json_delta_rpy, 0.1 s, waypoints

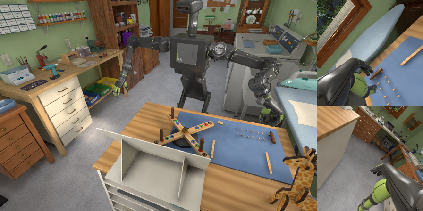R 395 -414 863, 0 0 -100, 100 0 0, 96, tips 15 -12 123, 21 106 124, 4 106 125, -13 107 122, -28 104 102. L 370 586 961, -8 -4 -100, 11 -99 3, 34, tips 15 -22 125, 24 -71 125, 7 -71 125, -10 -40 66, -22 -39 59. Base. Camera 1193 465 1503, -69 -46 -56, -54 84 -3

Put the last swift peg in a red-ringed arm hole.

{"right": {"position": {"x": 0.1, "y": -0.3, "z": 0.1}, "thumb": {"thumb_x": 0.0, "thumb_y": 0.1, "thumb_z": 0.0}}, "left": {"position": {"x": -5.3, "y": 36.4, "z": -15.0}, "rotation": {"roll": 2.9, "pitch": 6.2, "yaw": 4.2}, "thumb": {"thumb_x": -0.1, "thumb_y": -0.2, "thumb_z": 0.0}, "ring": {"ring_x": 0.0, "ring_y": 0.0, "ring_z": 0.1}, "little": {"little_x": 0.1, "little_y": 0.0, "little_z": 0.0}}, "base": {"forward": -0.1, "left": -0.1, "turn_left": 0.0}}
